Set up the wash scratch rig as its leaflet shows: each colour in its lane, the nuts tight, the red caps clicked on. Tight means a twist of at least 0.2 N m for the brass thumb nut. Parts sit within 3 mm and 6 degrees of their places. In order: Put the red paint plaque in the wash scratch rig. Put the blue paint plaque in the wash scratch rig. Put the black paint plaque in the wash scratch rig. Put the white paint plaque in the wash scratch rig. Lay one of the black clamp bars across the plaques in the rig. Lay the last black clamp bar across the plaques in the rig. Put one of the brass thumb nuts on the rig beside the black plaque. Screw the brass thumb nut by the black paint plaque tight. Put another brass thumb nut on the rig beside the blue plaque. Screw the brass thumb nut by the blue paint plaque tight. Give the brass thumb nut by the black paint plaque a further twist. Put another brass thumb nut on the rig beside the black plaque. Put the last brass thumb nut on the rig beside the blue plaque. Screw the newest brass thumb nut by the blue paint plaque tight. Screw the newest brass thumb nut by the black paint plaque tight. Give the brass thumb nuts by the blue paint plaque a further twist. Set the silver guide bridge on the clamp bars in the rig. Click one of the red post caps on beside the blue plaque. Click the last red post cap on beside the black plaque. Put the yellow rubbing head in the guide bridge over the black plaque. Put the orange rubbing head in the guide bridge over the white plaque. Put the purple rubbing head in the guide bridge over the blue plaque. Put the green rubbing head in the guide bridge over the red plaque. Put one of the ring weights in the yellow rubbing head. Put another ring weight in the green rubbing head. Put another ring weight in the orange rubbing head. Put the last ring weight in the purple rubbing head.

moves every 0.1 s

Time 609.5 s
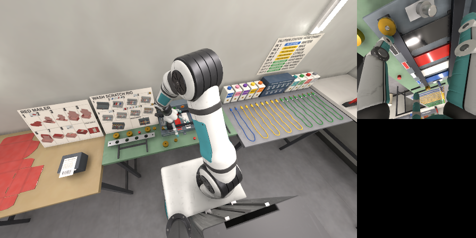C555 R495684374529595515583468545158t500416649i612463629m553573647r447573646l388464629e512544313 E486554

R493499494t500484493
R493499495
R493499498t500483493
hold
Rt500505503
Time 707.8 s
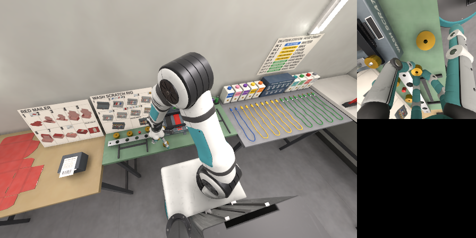C555 R464695346491599507415496448022t500482646i599468640m512516646r488515646l402468641e508543305 E486554

R525470514499503500500i498501501
R531478519500505500500
R534482521500505500500
R535484521500505500500i497501502
R535484521500505499500
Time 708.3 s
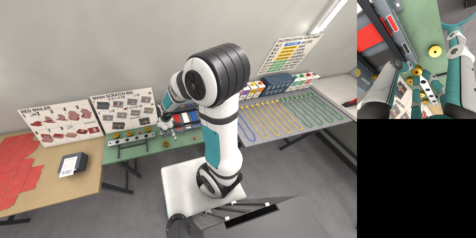C555 R481680357491599507411495456022t500482646i596469642m512516646r488515646l405469643e521537301 E486554

R534485521500505499500
R534487524501505500500
R534491527501505500500
R535494528500505499500
R535496527500504499500
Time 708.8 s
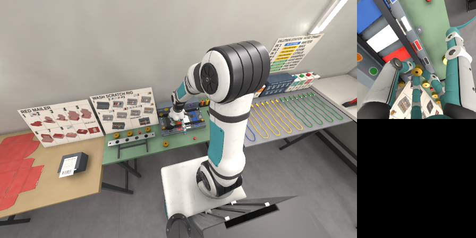C555 R497675369491599508407495463022t500482646i594470643m512516646r488515646l405469643e528536303 E486554

R535498526500504500500
R534499525500504500500i501500499r507494495
R535498526501505499500
R536498526501505499500
R536498526500504500500i498500501r506494496
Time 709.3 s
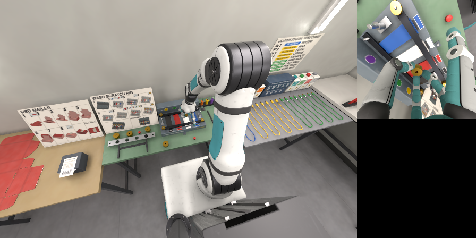C555 R518674386492599508404495472022t500482646i595470643m512516646r489515646l405469643e534538310 E486554

R535499526500504500500
R533499527501505499500
R532500526501505499500
R532500527500504500500
R531501530500504500500
